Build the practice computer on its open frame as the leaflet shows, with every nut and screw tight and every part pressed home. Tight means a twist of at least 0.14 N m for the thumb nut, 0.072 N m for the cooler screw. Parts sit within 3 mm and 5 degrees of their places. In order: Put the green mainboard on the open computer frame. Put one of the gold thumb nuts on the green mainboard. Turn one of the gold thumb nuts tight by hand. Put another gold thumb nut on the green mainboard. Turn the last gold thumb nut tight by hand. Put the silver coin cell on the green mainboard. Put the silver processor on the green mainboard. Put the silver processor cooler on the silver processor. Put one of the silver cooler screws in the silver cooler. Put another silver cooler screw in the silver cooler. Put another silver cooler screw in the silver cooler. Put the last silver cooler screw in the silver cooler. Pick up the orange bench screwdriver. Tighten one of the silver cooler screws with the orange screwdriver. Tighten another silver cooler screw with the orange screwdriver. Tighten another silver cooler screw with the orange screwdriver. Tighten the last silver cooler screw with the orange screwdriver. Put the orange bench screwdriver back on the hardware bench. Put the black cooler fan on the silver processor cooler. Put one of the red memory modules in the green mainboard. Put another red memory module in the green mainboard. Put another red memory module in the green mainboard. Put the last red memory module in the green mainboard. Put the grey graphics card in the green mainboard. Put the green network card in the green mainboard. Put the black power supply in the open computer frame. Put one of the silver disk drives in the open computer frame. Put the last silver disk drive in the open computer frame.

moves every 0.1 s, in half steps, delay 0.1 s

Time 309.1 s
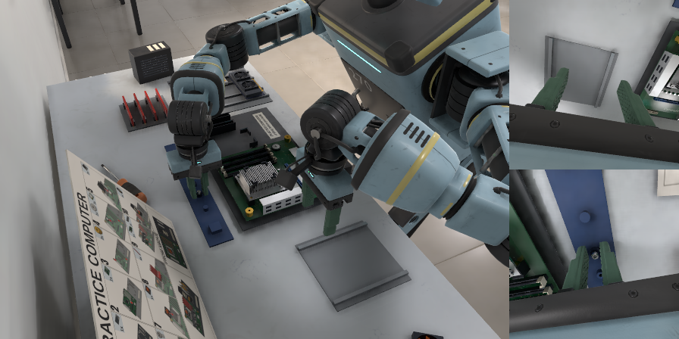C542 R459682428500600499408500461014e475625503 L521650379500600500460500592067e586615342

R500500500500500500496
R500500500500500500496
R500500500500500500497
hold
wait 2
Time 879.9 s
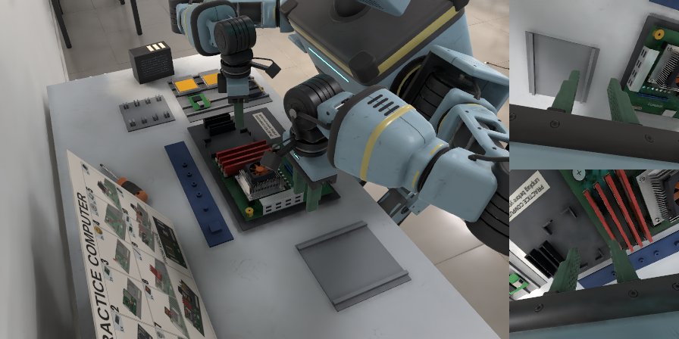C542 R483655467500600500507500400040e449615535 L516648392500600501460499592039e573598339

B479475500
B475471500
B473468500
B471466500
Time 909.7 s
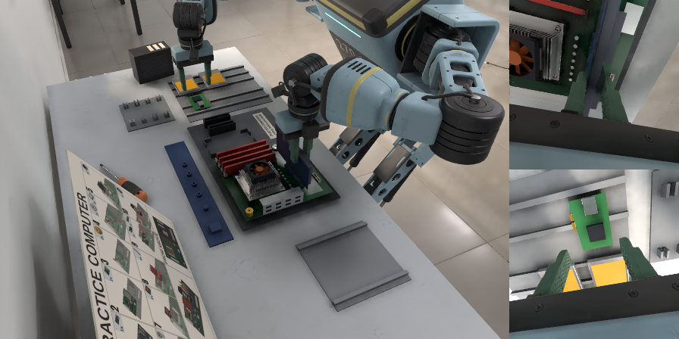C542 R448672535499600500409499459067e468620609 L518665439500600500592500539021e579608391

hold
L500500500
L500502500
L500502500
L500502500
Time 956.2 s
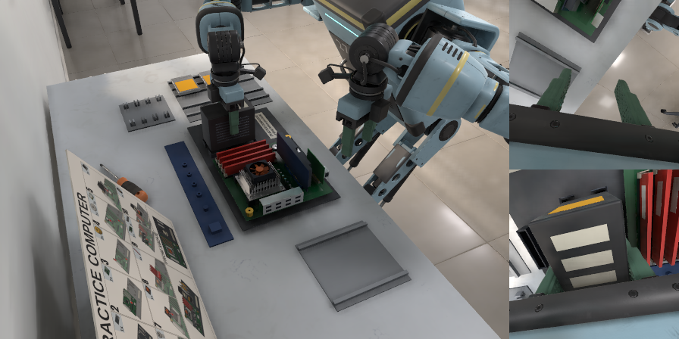C542 R475667476500600499541499409064e472613554 L545643423501600500572499569060e612609390

R501498502503502501500
hold
R501496502
R501496502
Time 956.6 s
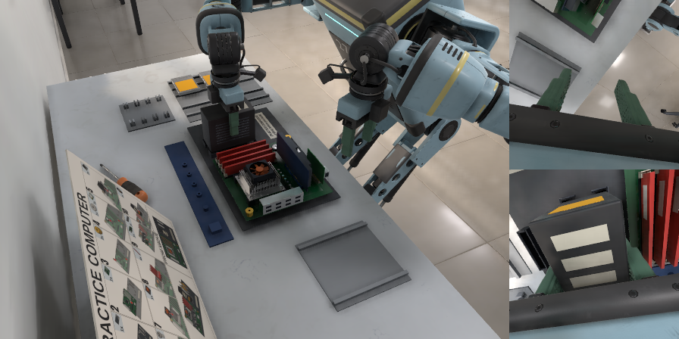C542 R475668476500600500540500408064e472613553 L545643423501600500572499569060e612609390

hold
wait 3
R501496502
hold
R500498500
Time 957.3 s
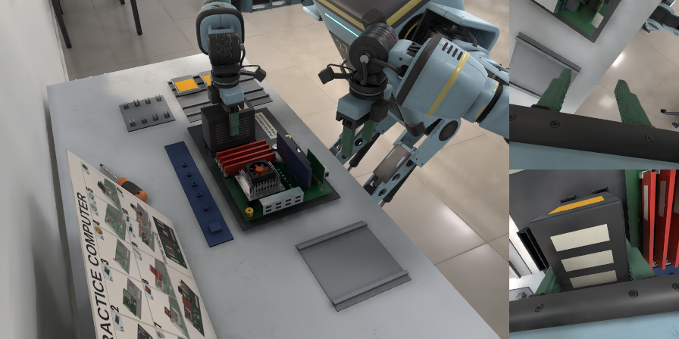C542 R475668476500600500540500408064e472614553 L545643423501600500572499569060e612609390

hold
R502498499
R502498499
R503500501
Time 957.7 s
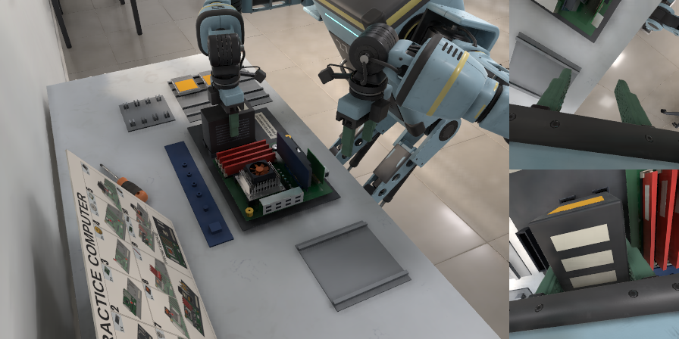C542 R475669476500600500540500408064e472614553 L545643423501600500572499569060e612609390

R502500499
R502502499
R502504499
R500506500
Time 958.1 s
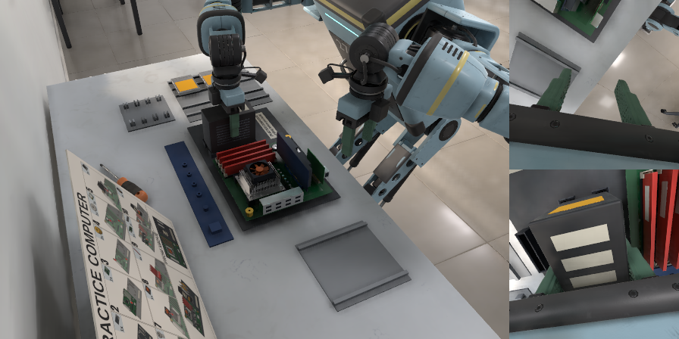C542 R475669476499600500540500408064e472614553 L545643423501600500572499569060e612608390

R500506500
R500500500
R500496500
R500496500
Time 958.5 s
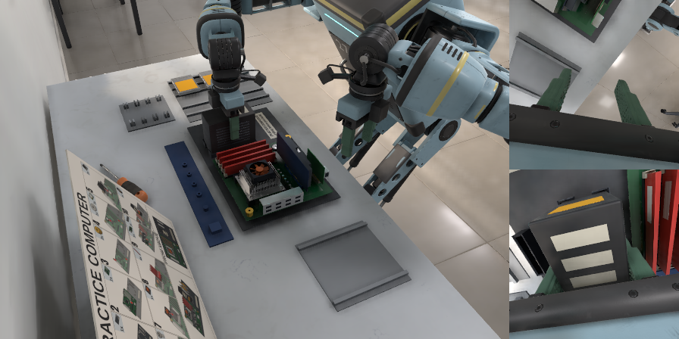C542 R475671476500600500540500408064e472615553 L545643423501600500572499569060e612609390

R500496500
R500498500
R500498500
R502498499
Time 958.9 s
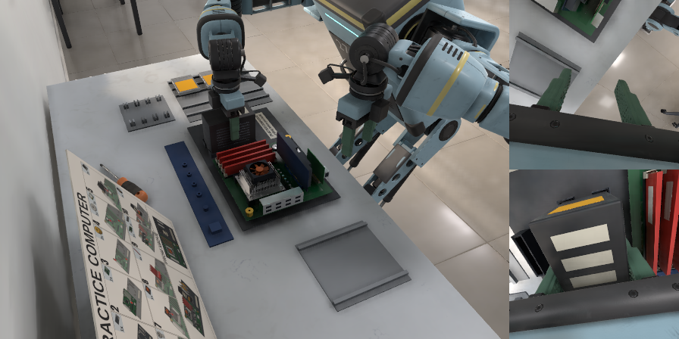C542 R475672476500600500540500408064e472616553 L545643423501600500572499569060e612609390

R502498499
R502500499
R502502499
R502504499
R502506499
R502508499
R502510499
R500494500500500500500
R502494499
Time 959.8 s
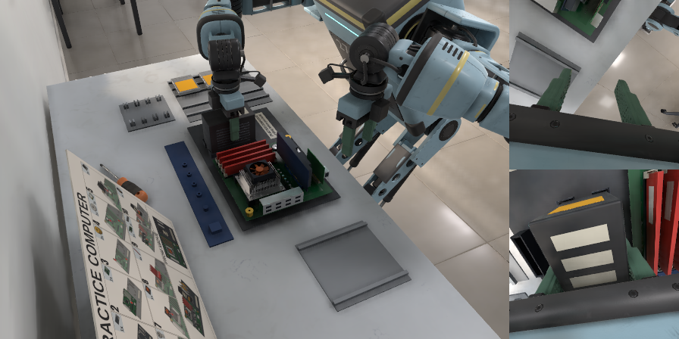C542 R475672476500600500540500408064e472616553 L545643423501600500572499569060e612609390

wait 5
R502496499
hold
hold
R502498499
hold
R502500499
R502502499
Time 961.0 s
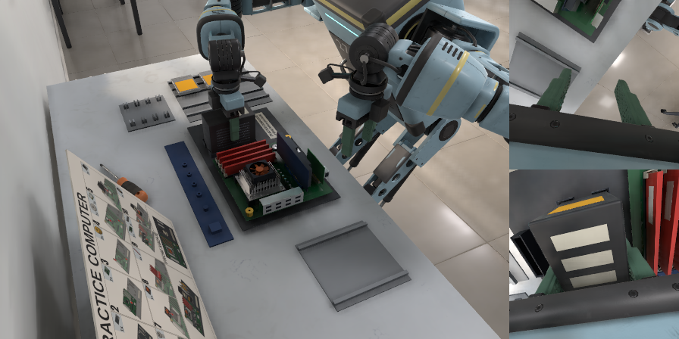C542 R475672476500600500540500408064e472616553 L545643423501600500572499569060e612608390

R502504499
hold
R502506499
R502508499
R502510499
hold
R502512499
hold
R502514499
hold
R502516499
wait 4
R503518501
hold
R501520502
R501522502
R500524500
hold
R500526500
hold
hold
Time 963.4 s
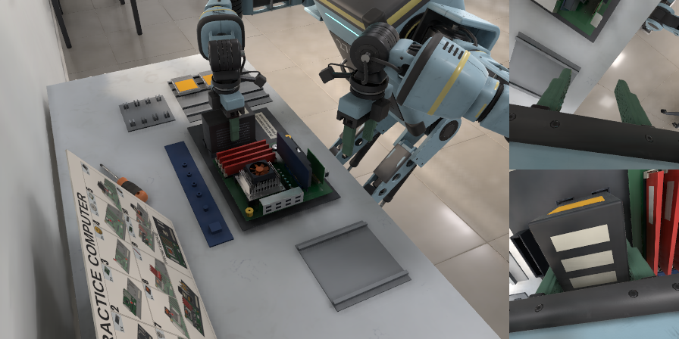C542 R475672476500600500540500408064e472616553 L546643423500600500572500569060e612609390

R502526499
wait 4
R502524499
R503522501
R503518501
R503516501
R503514501
R503510501
R503508501
R503504501
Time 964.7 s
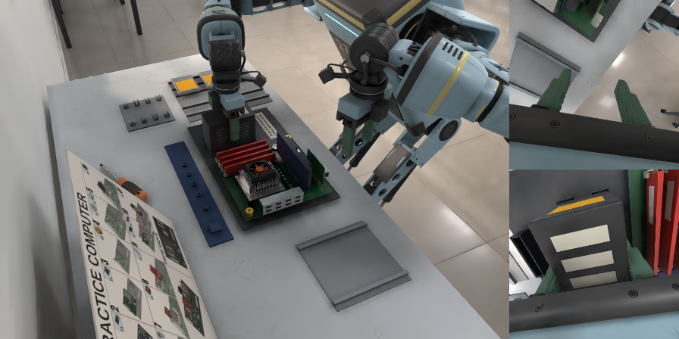C542 R475672476500600500540500408064e472616553 L545643423501600500572499569060e612609390

R503502501
R503500501
R503498501
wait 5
R500494500500500500500
hold
hold
hold
R500494500500500500504
R502496499
R503502501500500500514
R503502501500500500505
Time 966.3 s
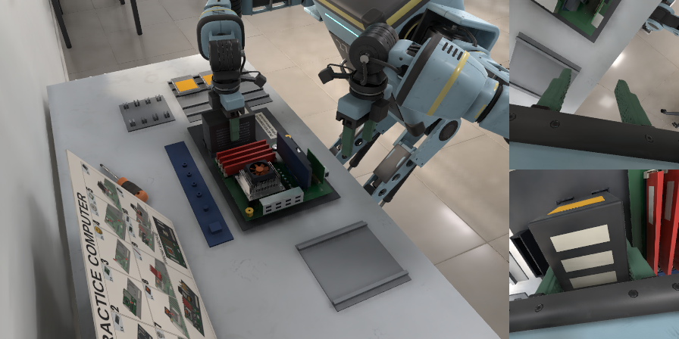C542 R475672476500600500540500408071e472616553 L545643423501600500572499569060e612608390

hold
R498500501502500499506
hold
hold
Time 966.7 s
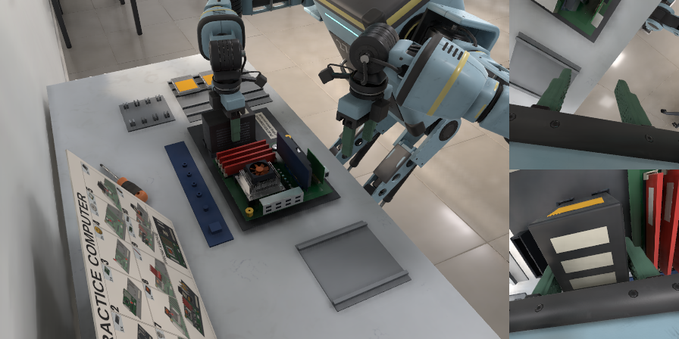C542 R475672476500600500540500408078e472616553 L545643423501600500572499569060e612609390

hold
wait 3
R500494500 Le503490501
R500486500
R500476500
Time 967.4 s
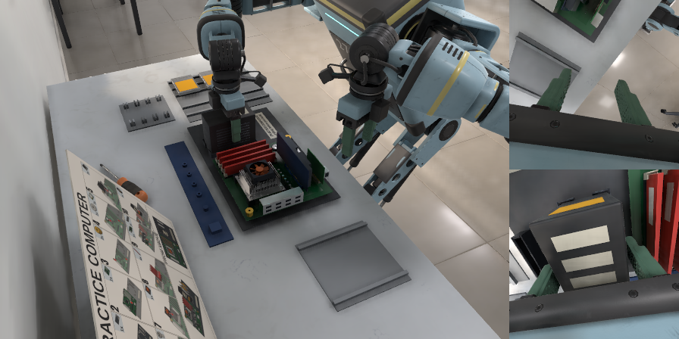C542 R475670476500600500540500408078e472614553 L545643423500600500572499569060e612607390

R500470500500500500504
R498456501
R498450501
R497444507500502500500
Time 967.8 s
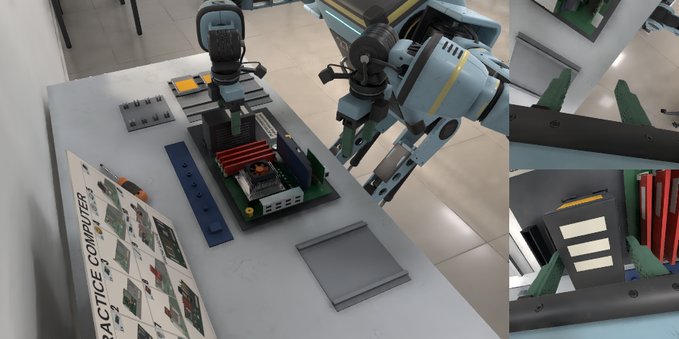C542 R475663477500600500540500408082e472610553 L545643423501600500572499569060e612607390

R493446511501506502500
R484466524502516508500
R478488537503522510500
R472500547504526511503
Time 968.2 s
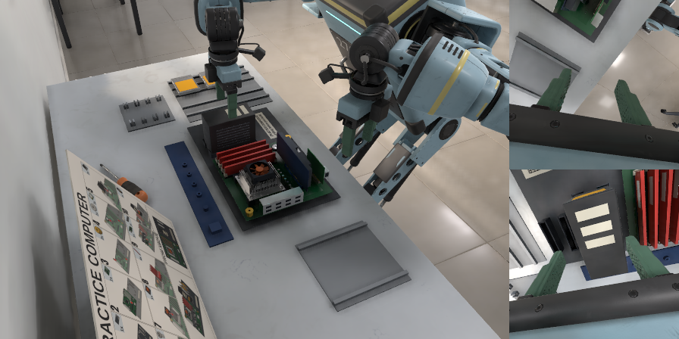C542 R473654480496600501532503405082e471605558 L546643423501600500572499569060e612607390

R471502548504528511500
R471502548504528511500
R472502550504526511497
R473500549504526511500
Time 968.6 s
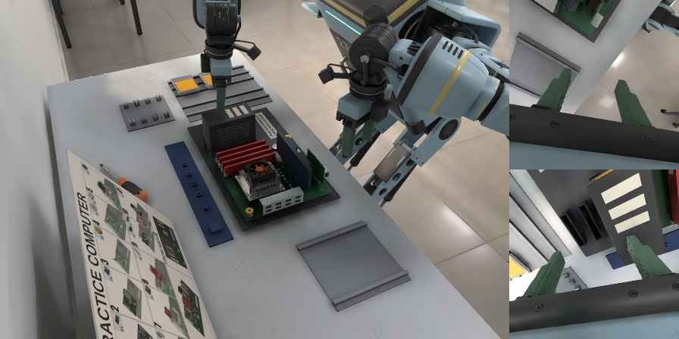C542 R467654491489599506511507401085e468603566 L545643423501600500572499569060e612607390

R472500547504528511500
R474506546504528511500
R476514542504526511500
R478518541506526510500
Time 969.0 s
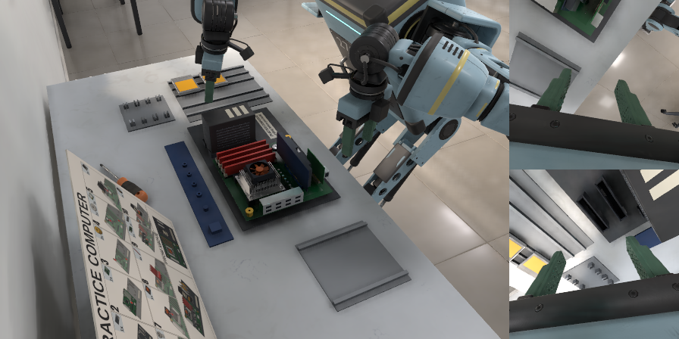C542 R461655502482598512490511401082e467603572 L545643423501600500572499569060e612607390

R479520543506528510500
R476520542504526511500
R475520543504526511500
R477520544504528511500e497498523
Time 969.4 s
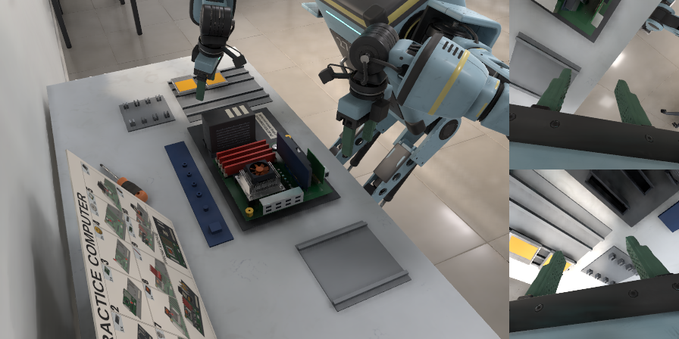C542 R456660511477595520469513406082e466604577 L545643423501600500572499569060e612607390

R479520543504528511500
R478518541506526513500
R478518541506526513500e499494517
R479518543504526511500e500484516
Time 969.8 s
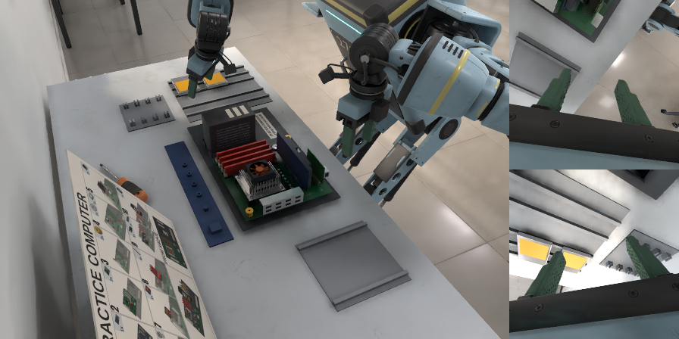C542 R452664521474592529449512415082e466604581 L545643423501600500572499569060e612607390

R477516544504528511500
R476516542504528511500
R479520543504526511500
R479520543504526511500
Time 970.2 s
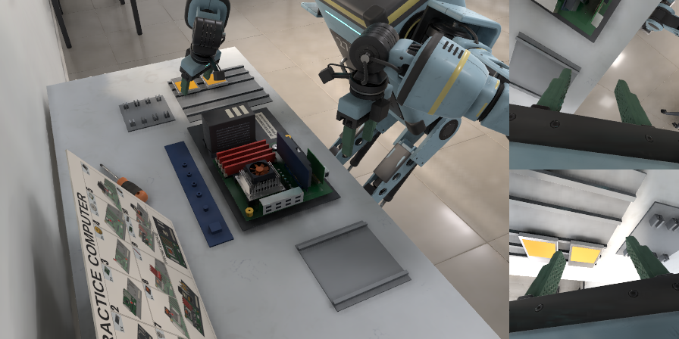C542 R447668530473588538431510428082e465604585 L545643423501600500572499569060e612607390

R481520542504526511500
R483518541504526511500e499504514
R482516539504526511500e501492509
R483516534503524510500e502484503
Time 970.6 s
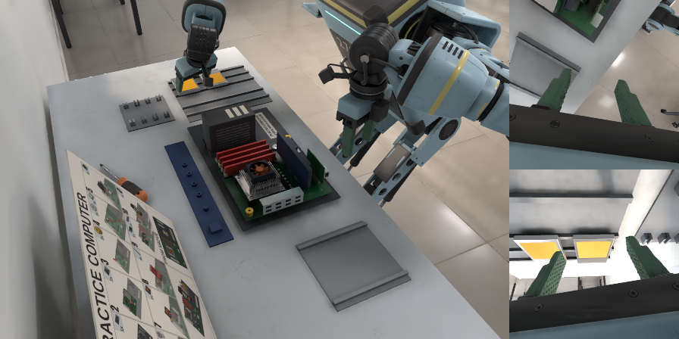C542 R443672540474585546418505444082e465604588 L545643423501600500572499569060e612608390

R485516530502520508500
R487510524502516508500
R490510522503512505500
R492506514502508503500
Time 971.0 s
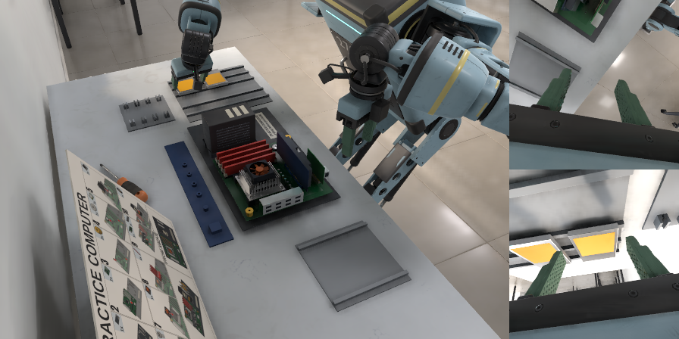C542 R440675546476582552410501456082e465604589 L545643423501600500572499569060e613607390

R496504509501506502500
hold
hold
hold
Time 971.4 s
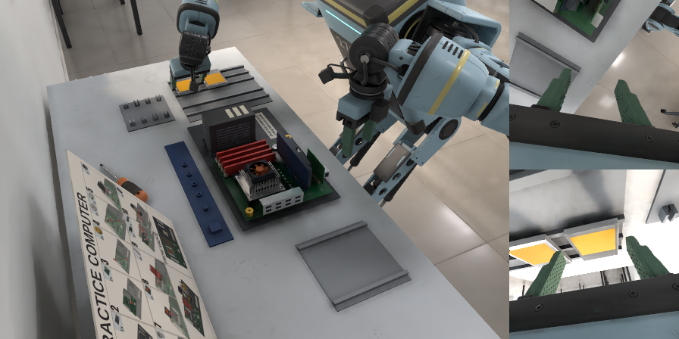C542 R439676548477581553408500460082e465605590 L545643423501600500572499569060e613607390

R498502501
R498504504498500501503
R497508507
R497512507500500500497
R495514508
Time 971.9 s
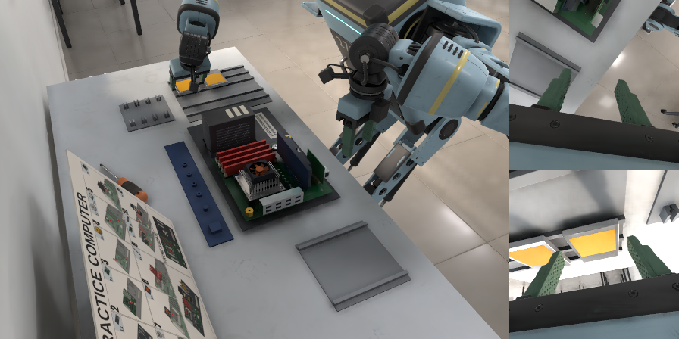C542 R438677549477582553408500460080e465605591 L545643423501600500572499569060e613607390

R495516510
R495514510
R497512507498500501500
R498510504
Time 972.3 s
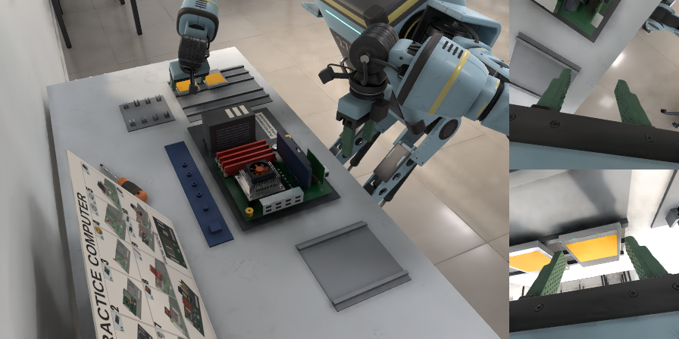C542 R437680551476582552408499460080e465607592 L545643423501600500572499569060e613607390

R499508503
R499504503
hold
hold
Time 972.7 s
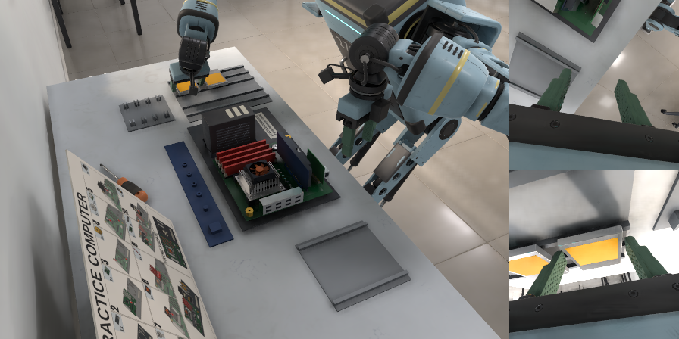C542 R437681551476582552408499460080e465608592 L545643423501600500572499569060e613607390

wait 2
R498500501
R498502501500500500503
R499504503
R499504503500500500497
R498504504
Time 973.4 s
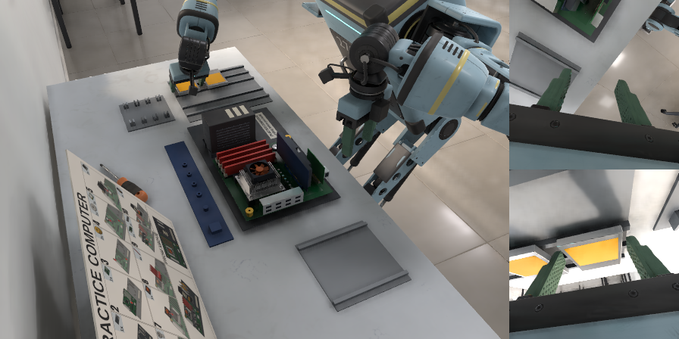C542 R437682552476582552408499460083e465608593 L545643423501600500572499569060e613607390

R498504504
R498504501
R500502500
hold
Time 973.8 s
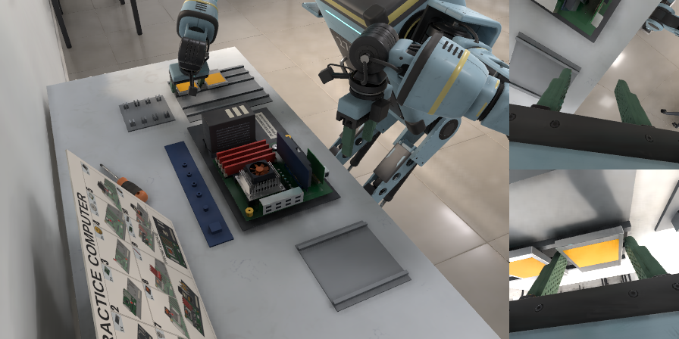C542 R437683552476582552408499460079e465608593 L545643423501600500572499569060e613607390

hold
hold
R500500500500500500479
hold
hold
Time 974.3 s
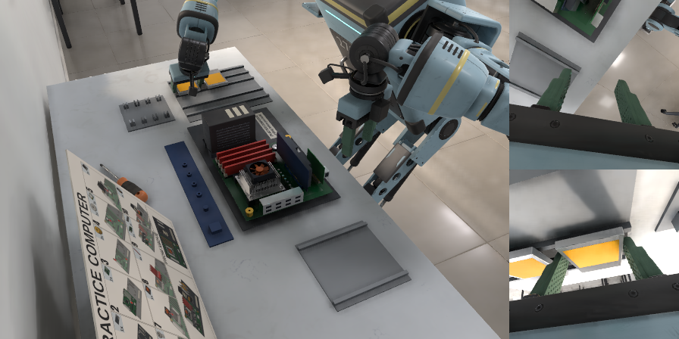C542 R437683552476582552408499460070e465608593 L545643423501600500572499569060e613607390

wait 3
R500498500
hold
R499494498
R499492498
R499490498
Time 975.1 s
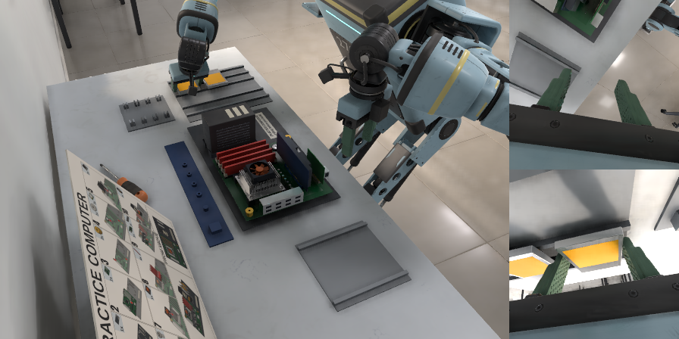C542 R437682552476582552408499460070e465608593 L545643423501600500572499569060e613607390

R502490499
R500488500
R499488503
R499490503
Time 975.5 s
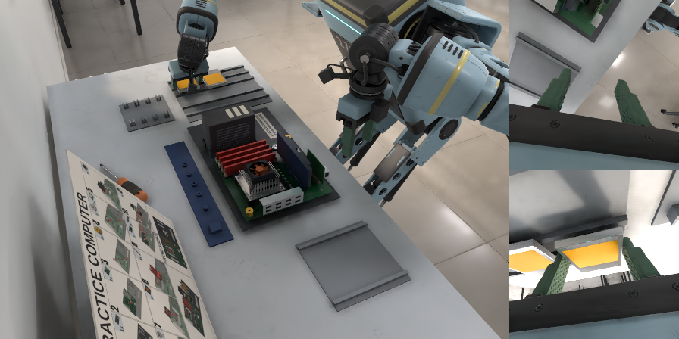C542 R437679552476582552408499460070e465607593 L545643423501600500572499569060e613607390

R500490500
R500490500
R500492500
R500494500
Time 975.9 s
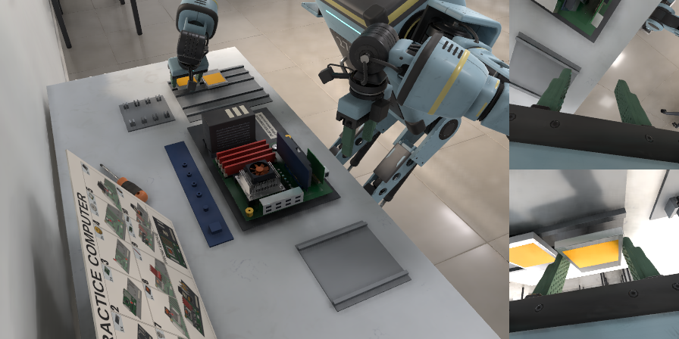C542 R437678552476582552408499460070e465606594 L545643423501600500572499569060e613607390

R500496500
hold
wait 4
R502496499
R502492499
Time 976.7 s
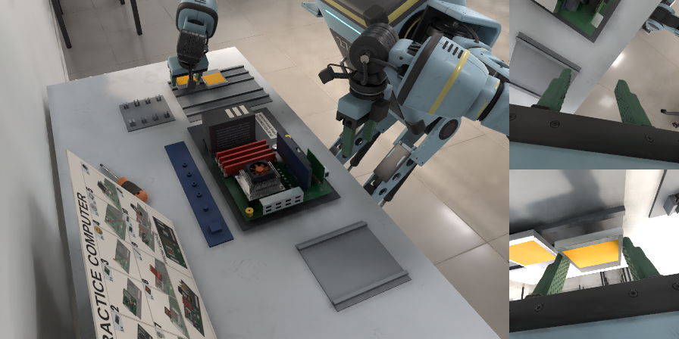C542 R437677552476582552408499460070e466605594 L545643423501600500572499569060e613607390

R501486497
R501482497
R500476496
R500470496
